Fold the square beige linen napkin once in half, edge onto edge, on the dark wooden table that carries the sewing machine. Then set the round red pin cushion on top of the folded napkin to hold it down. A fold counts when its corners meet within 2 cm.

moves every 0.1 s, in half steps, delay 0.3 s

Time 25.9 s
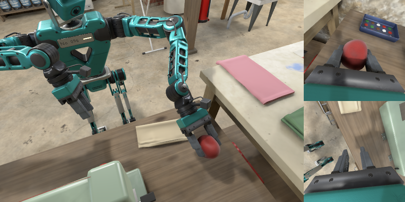C549 R439611337531592477510472404034e348561351 L538626309544551426414500449059e520579419

L423504556
L423508556
L434524548
L450544537e497514490
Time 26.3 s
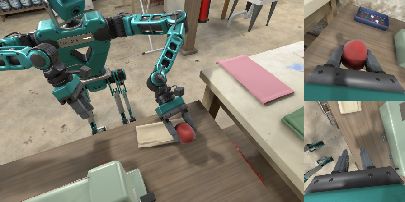C549 R439611337531592477510472404034e348561351 L520626322544551426414500449059e524578427

L470552522e496514486
L485542509
L496528502
L500510500
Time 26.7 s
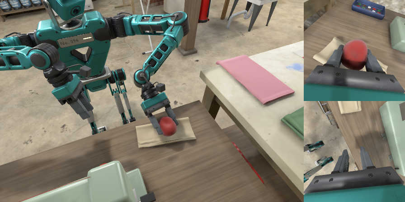C549 R439611337531592477510472404034e348561351 L508633331544551426414500449059e525579428

hold
hold
L500500500500500500531
hold
hold
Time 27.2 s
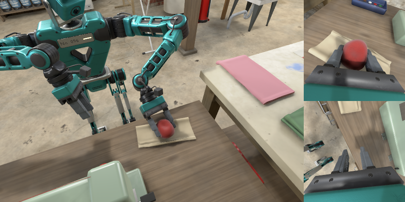C549 R439611337531592476510472404034e348561351 L507638332544552426414500449059e524581426

hold
hold
hold
L499498502500500500504
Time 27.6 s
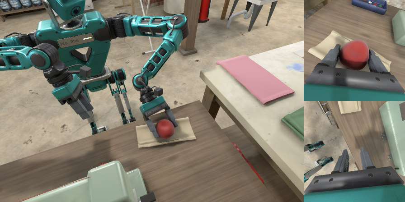C549 R439611337531592476510472404034e348561351 L507638332544552426414500449080e524581426

L494482511
L486458524
L478438534
L476428540
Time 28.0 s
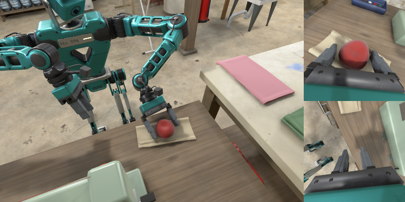C549 R439611337531592476510472404034e348561351 L506637332544552426414500449094e524581426

L476424540
L477424538
L482436532
L486450524e498470519
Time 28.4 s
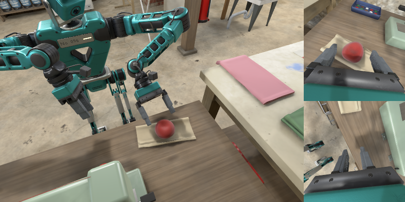C549 R439611337531592477510472404034e348561351 L502623340544551426414500449094e526576432

L492470514e497480510
hold
hold
hold
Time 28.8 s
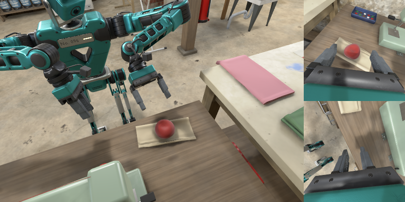C549 R439611337531592477510472404034e348561351 L498610346544551426414500449094e526570437

hold
L500500500
hold
hold
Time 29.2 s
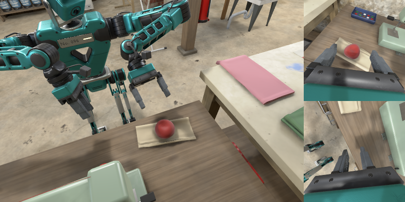C549 R439611337531592476510472404034e348561351 L498610346544552426414500449094e526569438

hold
hold
hold
hold
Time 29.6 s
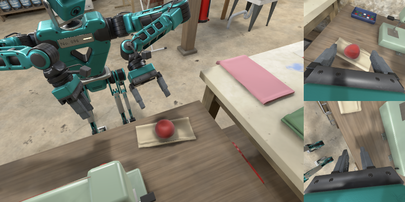C549 R439611337531592476510472404034e348561351 L498610346544552426414500449094e526569438

done
